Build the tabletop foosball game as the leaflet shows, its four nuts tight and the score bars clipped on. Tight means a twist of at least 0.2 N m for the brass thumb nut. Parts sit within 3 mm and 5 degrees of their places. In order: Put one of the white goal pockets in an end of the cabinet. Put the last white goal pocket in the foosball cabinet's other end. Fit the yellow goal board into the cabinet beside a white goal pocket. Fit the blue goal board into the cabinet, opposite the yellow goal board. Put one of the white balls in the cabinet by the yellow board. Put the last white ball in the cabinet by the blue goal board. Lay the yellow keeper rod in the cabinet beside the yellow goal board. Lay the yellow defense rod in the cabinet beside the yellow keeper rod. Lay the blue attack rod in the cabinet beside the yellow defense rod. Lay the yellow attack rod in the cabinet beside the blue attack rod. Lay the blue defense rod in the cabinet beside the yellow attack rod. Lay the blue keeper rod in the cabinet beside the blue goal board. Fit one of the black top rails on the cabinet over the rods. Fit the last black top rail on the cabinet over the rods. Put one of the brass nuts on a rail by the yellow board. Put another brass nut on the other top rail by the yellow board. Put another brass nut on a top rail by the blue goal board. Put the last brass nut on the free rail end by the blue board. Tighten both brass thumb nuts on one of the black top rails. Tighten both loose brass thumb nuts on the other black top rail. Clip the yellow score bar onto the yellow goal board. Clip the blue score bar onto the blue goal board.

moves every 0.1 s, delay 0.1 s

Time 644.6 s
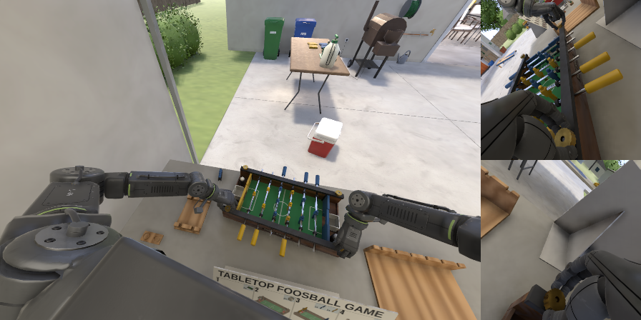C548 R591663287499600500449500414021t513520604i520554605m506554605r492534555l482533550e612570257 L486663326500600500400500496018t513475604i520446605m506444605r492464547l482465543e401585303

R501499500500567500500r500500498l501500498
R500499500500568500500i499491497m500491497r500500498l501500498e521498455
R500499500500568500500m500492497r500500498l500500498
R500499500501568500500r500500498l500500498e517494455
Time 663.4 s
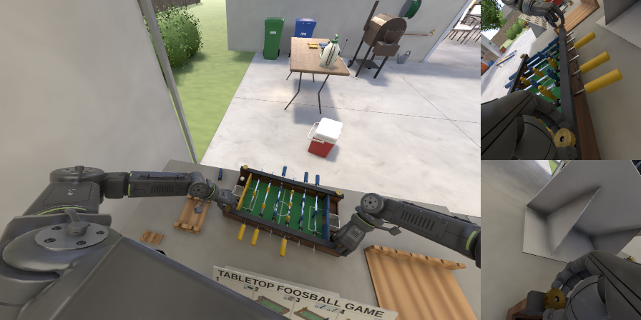C548 R592663288500600500426500432021t513522604i520555605m506555605r492534556l482533550e616571251 L486663326500600500400500496017t513475604i520446605m506444605r492464547l482465543e401585303

Rt501510498m499495498l501500498
Rt500510498i499495499r500500498l501501498
Rr500500498
Rt500511497r500500498l500500498
R499499499r500500498l500500498
Rt500512497r500500498
Ri499495498r500500498l500500498
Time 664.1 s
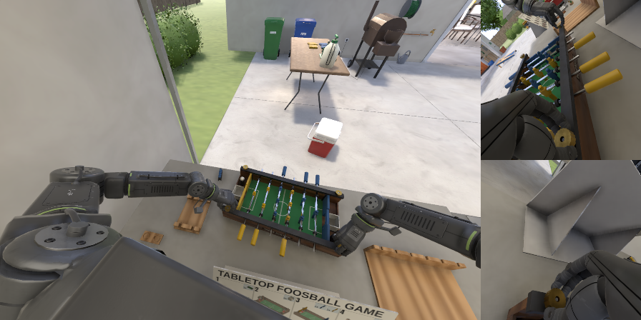C548 R592663288500600500426500432019t513523604i520554605m505554605r492534550l482534545e616571251 L486663326500600500400500496017t513475604i520447605m506444605r492464547l482465543e401585303

Rt500513496i499494498m500495498r500501498
Rt501514496m500494498l500501498
Rt501515496
Ri499493498r500501499 Lt501483494i498508498m500508497
Rt500515496 L499499499500501500500t502474489i498512496m500512495
L499499499500502500500t502473488i498513495m499513494
L499500499500503500500t502473488i498514495m499514494
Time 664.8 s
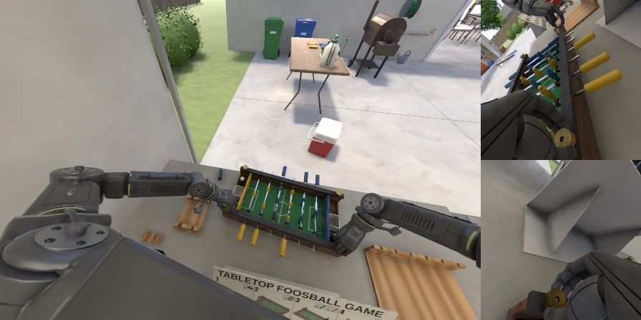C548 R592663288500600500426500432018t513523604i519554605m505554605r492535548l482535543e616571251 L486663326500600500400500496017t513475604i519447605m506444605r492464547l482465543e401585303

L500500500500504500500
L500499500500507500500
L500499500500511500500
L500499500500515500500
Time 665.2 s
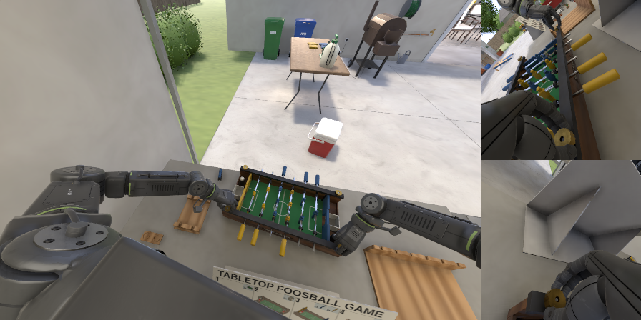C548 R592663288500600500426500432019t513523604i519554605m505554605r492536547l482535543e616571251 L486663326500600500400500500016t513474604i519447605m506444605r492464547l482465543e401585303

L500499500500517500500
L500499500500519500500
L500500500500519499500
L500500500500520499500
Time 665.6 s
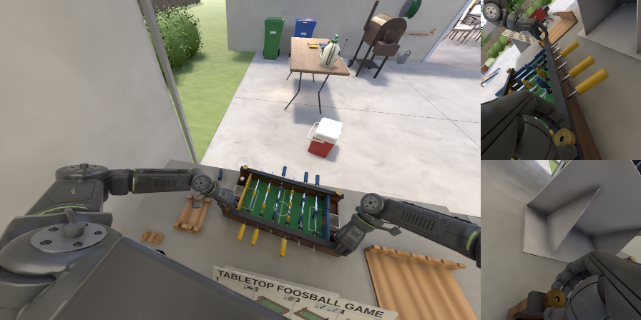C548 R592663288500600500426500432018t513523604i519554605m505554605r492536547l482535543e616571251 L486663326500600500402500518016t514474604i519447605m506445605r492464547l482465543e403585305

L500500500500520500500
L500499499500520500500
L500500499500520500500
L500500499500519500500
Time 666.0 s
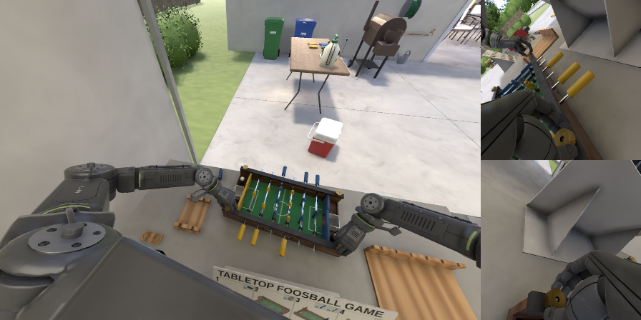C548 R592663288500600500426500432018t513523604i519554605m505554605r492536547l482535543e616571251 L486663326500600500408500539016t514474604i519447605m506445605r492464547l482465543e406587307

L501500499500520500500
L501500499500520500500
L501499499500520500500
L501499499500520500500
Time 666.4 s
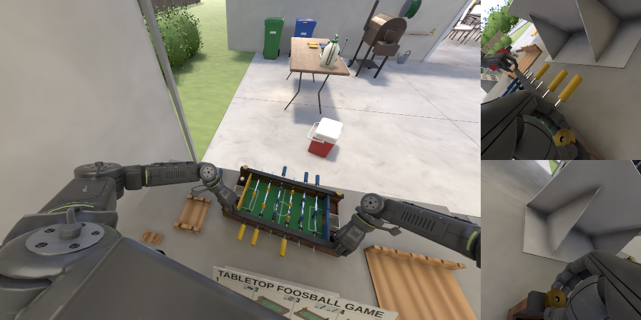C548 R592663288500600500426500432018t513523604i519554605m505554605r492536547l482535543e616571251 L486663326500600500418500558016t514475604i519447605m506445605r492464547l482465543e410588309

Rt499515495m500495498 L501499499500520500500
L501499499500520500500
L501499499500520500500
L501499499500520500500t499472488m499512495e516500510
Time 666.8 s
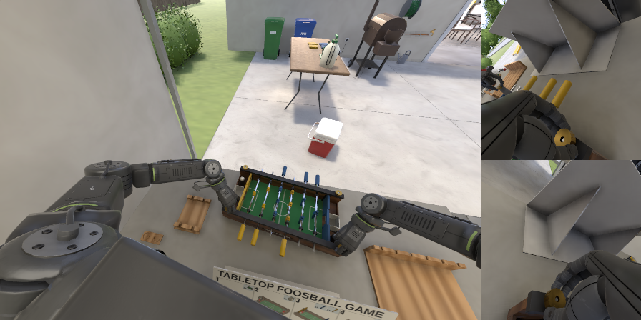C548 R592663287500600500426500432018t513523604i519554605m505554605r492536547l482535543e616571250 L486663326500600500433500574016t514475604i519447605m506445605r492464547l482465543e414589311

L501499499500520500500
L501499499500520500500e516496512
L501498499500518500500
L501498499500513500500e512494510
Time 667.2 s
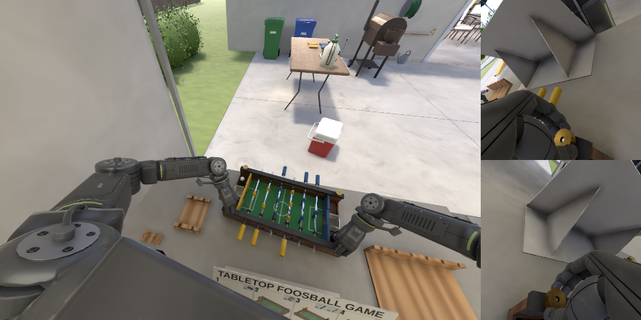C548 R592663287500600500426500432019t513523604i519554605m505554605r492536547l482535543e616571250 L486663326500600500451500587016t514475604i519447605m505445605r492464547l482465543e419589314

hold
hold
hold
L501499498500501500500
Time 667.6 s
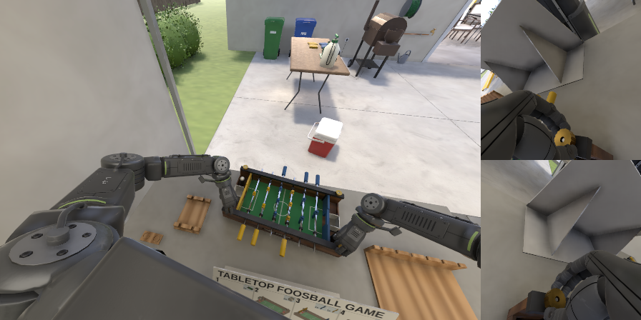C548 R592663287500600500426500432018t513523604i519554605m505554605r492536547l482535543e616571250 L485663326500600500461500592016t514475604i519447605m505445605r492464547l482465543e421588316

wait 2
L501499498500498500500t499485495i499507498m500507498
L501498498500495500500t500499500i500500501m500501500
Rt498515496m500496499 L501498498500488500500t500501500i500499500m500499500
L500498498500479500500t500501500i500498500m500498500
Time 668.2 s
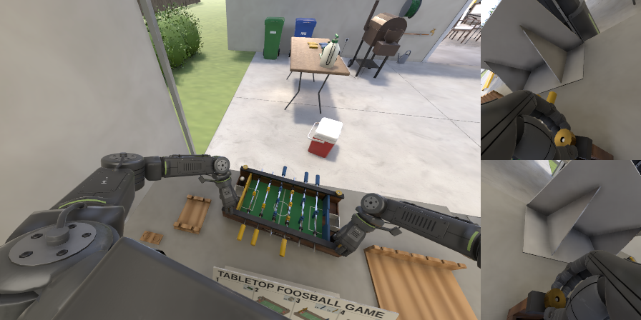C548 R592663287500600500426500432018t513523604i519554605m505554605r492536547l482535543e616571250 L485663326500600500460500592018t514476604i519446605m505445605r492464547l482465543e421587316

L500498498501462500500t500501499i500498499m500498499
L499498499501447500500t500501500i500497500m500497500
L499498499500436500500t500508500i500491500m500492500r500502502l500500502e460489478
L498499499500431499500t499509500r500501503l500501503
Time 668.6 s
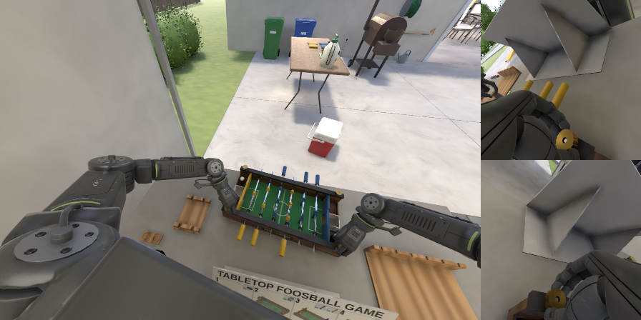C548 R591663287500600500426500432019t512523604i519554605m505554605r492536547l482535543e616571250 L486662326499600500431499572024t514479604i519444605m505442605r492464547l482465543e413587312

L498499498500431499500t499507500r500502506l500502505
L500499497500433498500t499502500r500500504e472505469
L502498496500434498500r500500502l500500502e478524459
L501498497501432498500t500499500r500500502l500500501e485539452
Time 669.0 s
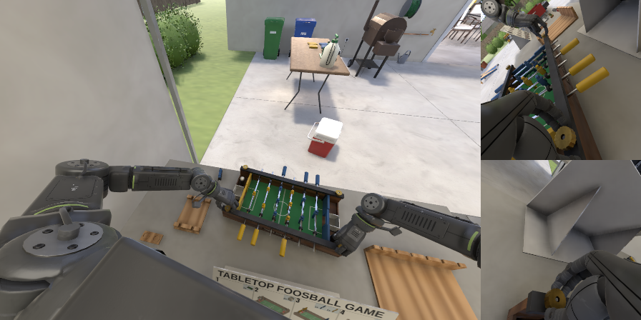C548 R592663287500600500426500432019t512523604i519554605m505554605r492536547l482535543e616571250 L485662326497600500400497504039t513487604i519436605m505435605r492466552l482467547e402583305

L500498500502430498500l500500501
L499498503503427499500l501501502
L498498503503427499500r500500501l500500501
L498499502503427500500r500500501l500500501
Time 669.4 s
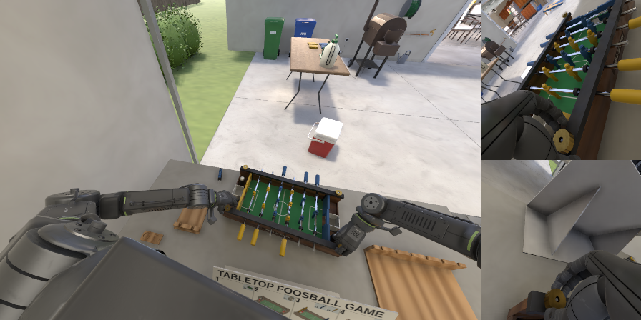C548 R592663288500600500426500432019t512523604i519554605m505554605r492536547l482535543e616571250 L486662325499600498424498435039t513486604i519436605m505435605r492466554l482467549e399597291

L497500501503440500500
L498500500502457501500
L505498500502473499500e533532473
L505498500502480500500e552545434
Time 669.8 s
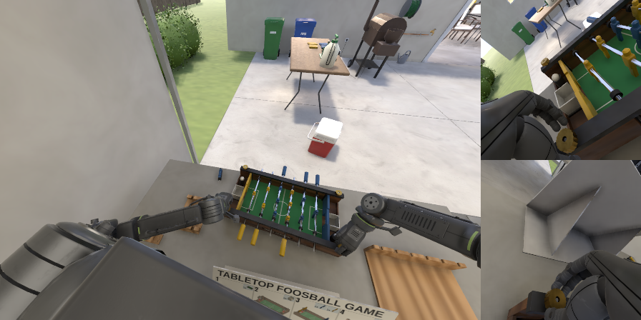C548 R591663288500600500426500432019t512523604i519554605m505554605r492536547l482535543e616571251 L486662326501600499483499401039t513486604i519436605m505435605r492466555l482467550e409612279

L499501499501482501500e561545419
L492504497499484502500e552533431
Le531515462
hold
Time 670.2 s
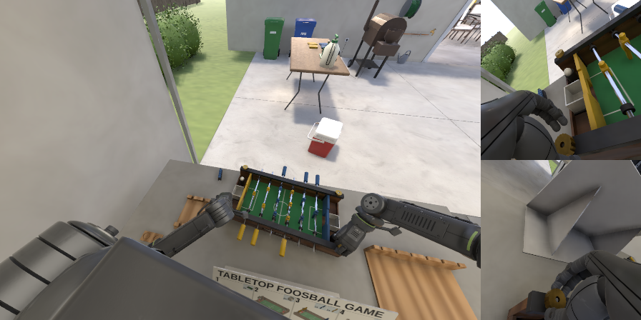C548 R591663288500600500426500432019t511523604i519554605m505554605r492536547l482535543e615571251 L487662327502600500504500400039t513486604i519435605m505435605r492466555l482467550e424625259

hold
Rt500515496 L498500499
hold
Lt500497500i501503500m500503500
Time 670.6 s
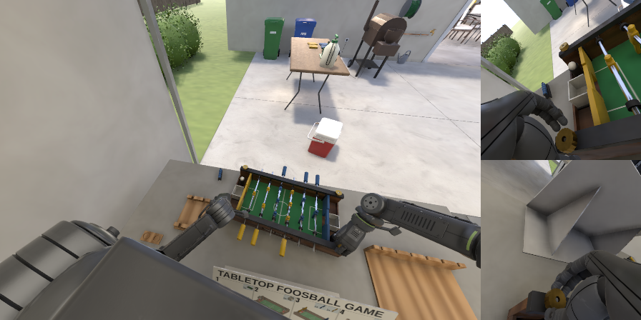C548 R592663288500600500426500432019t511523604i519554605m505554605r492536547l482535543e616571251 L486663326501600500508500400039t513486604i519435605m505435605r492466555l482467550e428627255

L499499499500502500500t500495500i501505500m500505500e502501498
L500499499500503500500t500495500i500505500e503501496
L499499499500504500500t500495500i500505500m500505500e504501494
L499500499500504500500t500496500i500505500m500505500e504501493
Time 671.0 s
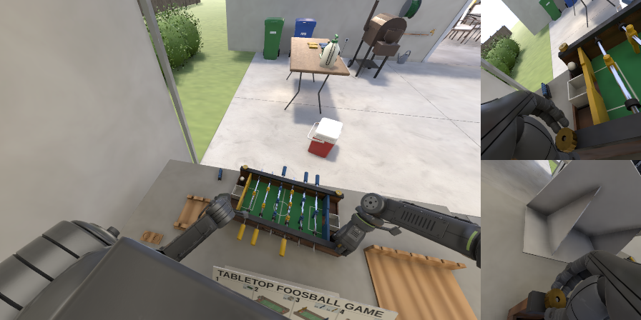C548 R591663288500600500426500432019t512523604i519554605m505554605r492536547l482535543e615571251 L486663326500600500507500400030t513482604i520440605m505439605r492466555l482467550e428627255

L499500499500504500500t500496500i500505500m500505500e504501493
L499500499501505500500t500496500i500505500m500505500e504501493
L499499499500506500500t500496500i499500500m500499500
L499499498500512500500t500496500m500499500e494498497
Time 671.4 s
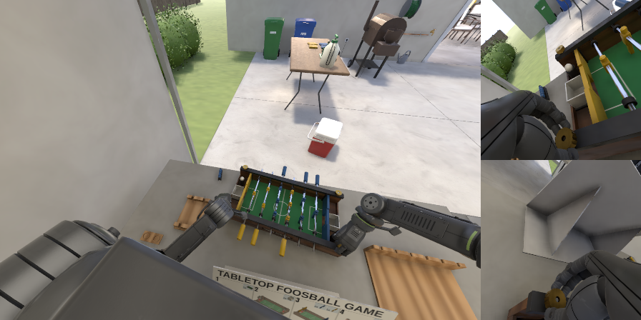C548 R591663288500600500426500432019t512523604i519554605m505554605r492536547l482535543e615571251 L486663326500600500502500400022t513478605i520444606m505444605r492466555l482467550e429627252

L499500498500529500500t500497499i499504499m500503499
L499500499500548500500t500492497i500508498m500507498r500500499l501500498
L499500499500563500500t501487496i499511497m500510497r500500498
L499499498500569499500
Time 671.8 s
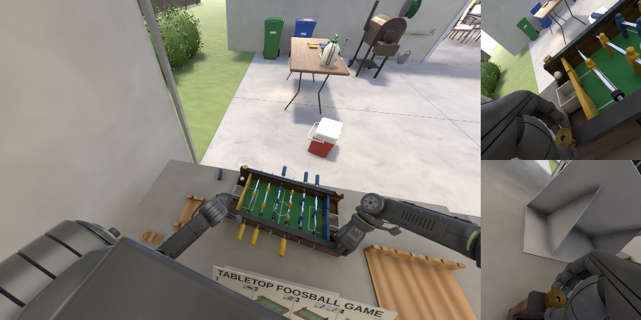C548 R591663288500600500426500432019t512523604i519554605m505554605r492536547l482535543e615571251 L486663326500600500483500401021t513476605i520443606m505443605r492466555l482467550e422624255

L499499498499571499500t502486496i499508498r500500498l501500498
L498498498499570499500r500500498
L497498499499569499500t504486496i499506498r500500498l500500498
L496499500499569499500t505485496i499504499r500500498l500500498e499467557
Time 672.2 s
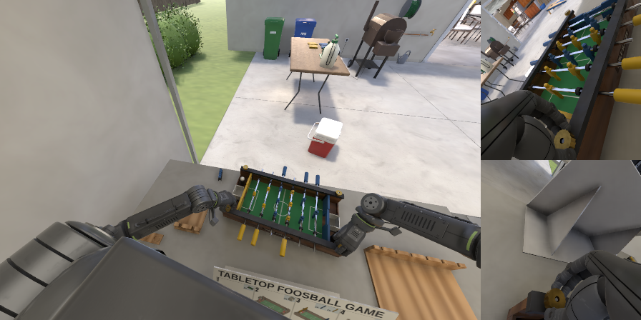C548 R592663287501600500426500432019t512523605i520554605m505554605r492536547l482535543e616571250 L487663325499600500414499450018t510477604i520448605m505445605r492466552l483467547e403609277

Rt501515496 L497499500499569499500
L498498499499570498500r500500498l500500498
L498498498498571498500e535498541
L499498498498572499500t500487496i499507498r500500498l500499499e541491548
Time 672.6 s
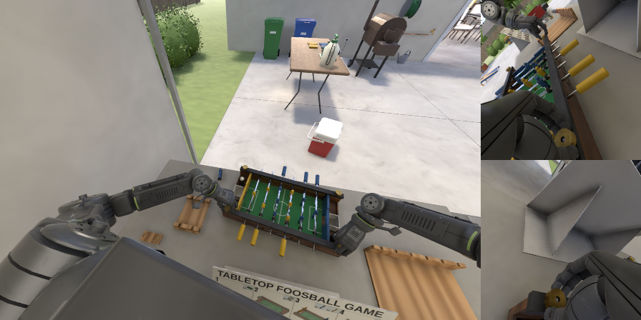C548 R591663288500600500426500432018t512523605i519554605m505554605r492536547l482535543e615571250 L485663326498600501403498524018t514476604i520446605m505445605r492466550l482467545e404600293

L499498498499572499500e544481553
L499498499499566500500e544475551
L499498500500546500500t498486496i500503499r499499499l500499499
L499498500500525501500
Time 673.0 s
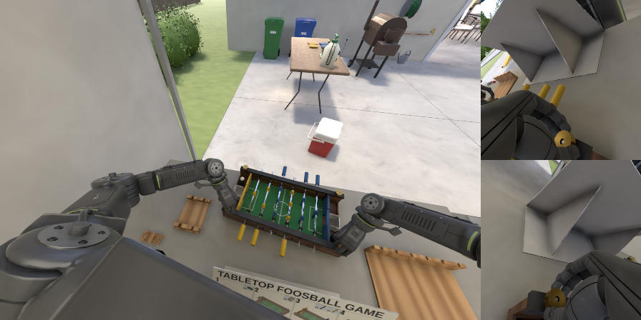C548 R592663287500600500426500432019t513523605i520554605m505554605r492536547l482535543e616571250 L485663325500600500449500586017t515477604i519449605m505446605r492466548l482466544e417596308

hold
hold
L500499499500501500500t496491497i500501500m500505498r500499499
hold
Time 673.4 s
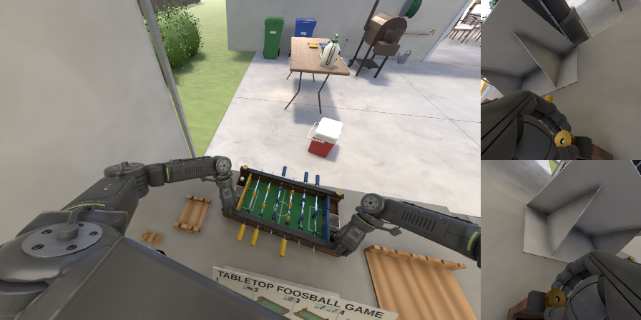C548 R591663287500600500426500432018t513523605i520554605m505554605r492536547l482535543e616571250 L485663325500600500469500595017t515476604i520448605m505446605r491465548l482465543e422593313

Lr500499499
hold
L500498499500499500500t499496499i500501500m500502499e500496503
L500498498500496500500t501500500i500499500m499500500e498494503
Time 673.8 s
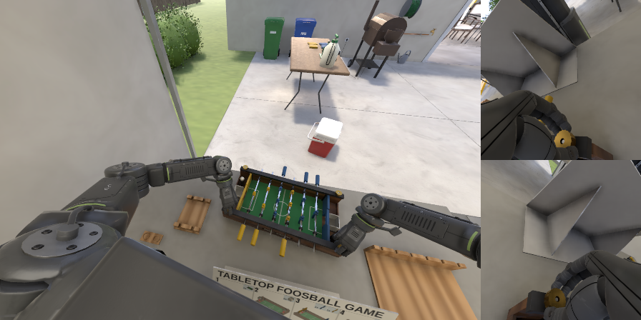C548 R592663287500600500426500432018t513523605i520554605m505554605r492536547l482535543e616571250 L485663325500600500469500595018t514477604i520448605m506445605r491464547l482465543e422593313

L499497499500491500500t500501500m500499500e494490504
L499497499500483500500t500501500i500498500m500498500e489486503
L499498499500470500500t499501500i500497500m500497500
L499498499500454500500t500503500i500496500m500497500
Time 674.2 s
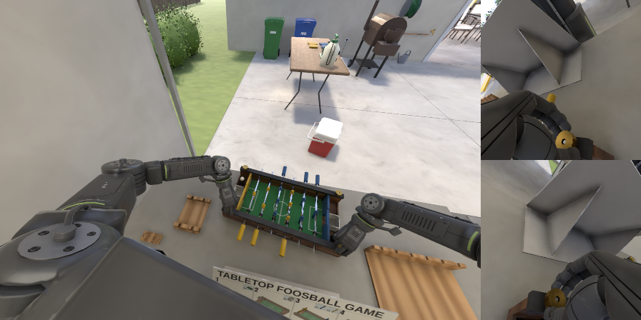C548 R591663287500600500426500432018t513523605i520554605m505554605r492536547l482535543e616571250 L485662325500600500461500592021t514479604i520447605m505444605r491464547l482465543e420590314

Rt499514496i499492498 L499499499500442500500t499508500i500490500m500492500r500502502l500502502
L498499499500435499500r500502505l500502505
L499499499501433499500t499504500r500501504
L499500499501432499500l501500502
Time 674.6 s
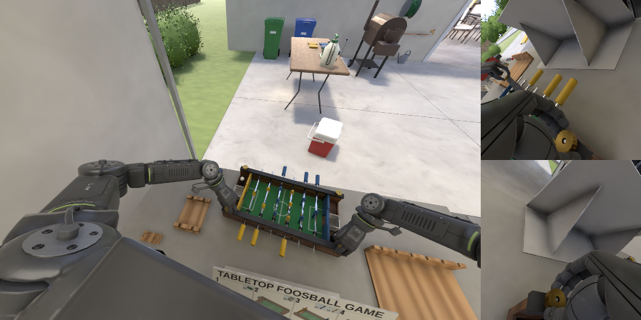C548 R591663287500600500426500432018t512523605i520554605m505554605r492536547l482535543e616571250 L485662325498600500418499557035t514485604i520438605m505437605r491466549l482467545e409587309

L500499499500433499500r500499503l501500501
L501498498500435498500l501500501
L502498498501437497500
L502498499502435498500r500500502l500500502
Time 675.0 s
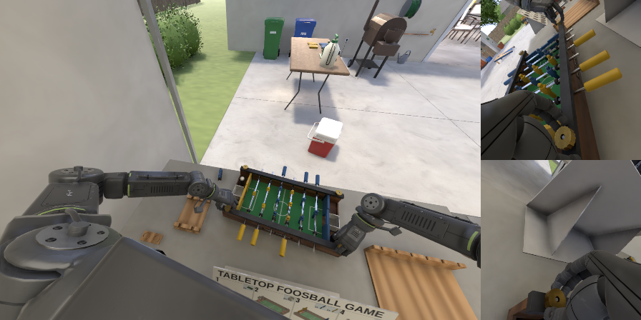C548 R592663288500600500426500432018t512523605i520554605m505554605r492536547l482535543e616571250 L485662326497600499401497486038t513486604i520436605m505435605r492465553l482467548e400586301

L501498501503433498500
L501499502503430499500
L500499502503437499500r500501501
L499499501502451500500
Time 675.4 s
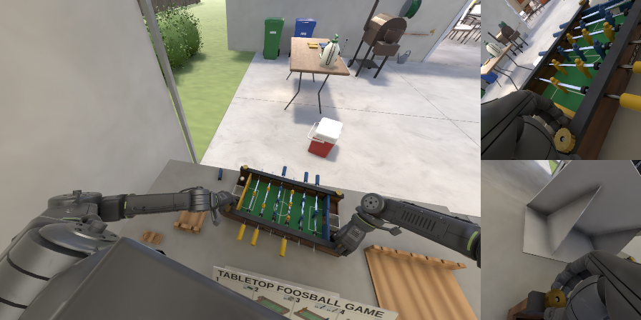C548 R592663288500600500426500432018t512523605i520554605m505554605r492536547l482535543e616571250 L486662325500600498435498424038t513486604i520436605m505435605r492465555l482467550e400598290

L498500500502466500500
L498500500501476501500
L498501500501480501500
L502499500501482500500e520522484
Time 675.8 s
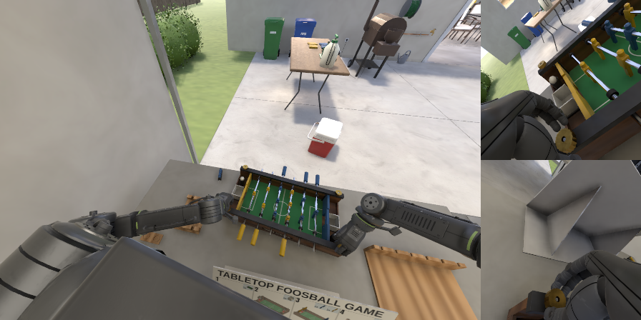C548 R591663288500600500426500432018t512523605i520554605m505554605r492536547l482535543e616571251 L486662326501600499476500403038t513486604i520436605m505435605r492466556l482467550e406609283

L508497500502483499500e543546440
L500500499501485500500e550549420
L493503498499489502500e541536431
L488504497e521515462
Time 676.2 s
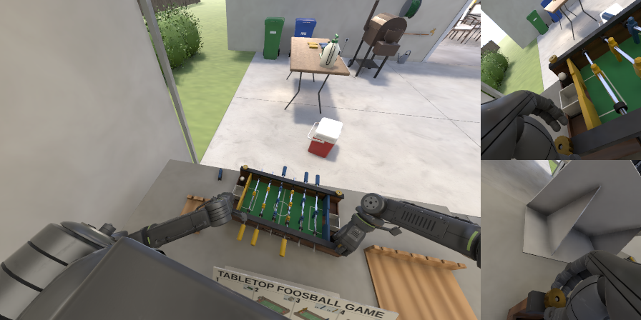C548 R592663287500600500426500432018t512523605i520554605m505554605r492536547l482535543e616571250 L489661326503600501495501400038t513486604i520436605m505435605r492466556l482467550e417620270

L493502499500498502500e509505486
hold
hold
L499500499
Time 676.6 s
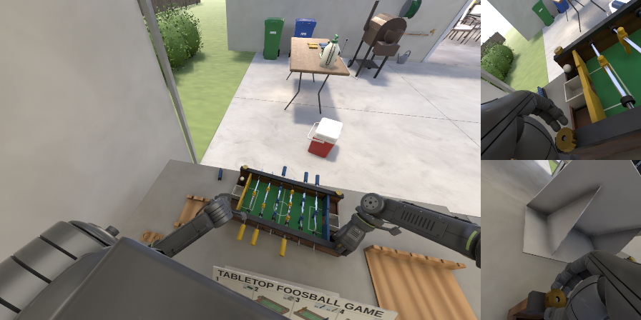C548 R592663288500600500426500432018t512523605i520554605m505554605r492536547l482535543e616571251 L486663326500600499500499400038t513486604i520436605m505435605r492466556l482467550e422624260

Lt500497500i500503500m500504500
L499500500500501500500t500495500i500505500m500505500
L499500500500503500500m500505500
L499499500500504500500t499496500i500505500m500506500
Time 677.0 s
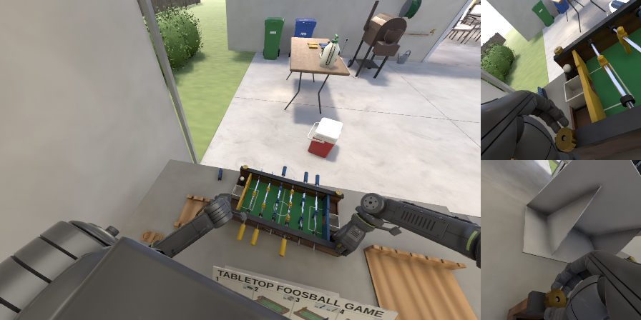C548 R591663288500600500426500432018t512523605i520554605m505554605r492536547l482535543e615571251 L486663326500600500499500400031t513483604i520439605m505439605r492466556l482467550e422624260

L499499499500505500500t499496500i500505500m500505500
L499499499500505500500t500496500i500505500m500506500
L499500499500505500500t500496500i500505500m500506500
L499500499500506499500t500495500i499500500m500501499
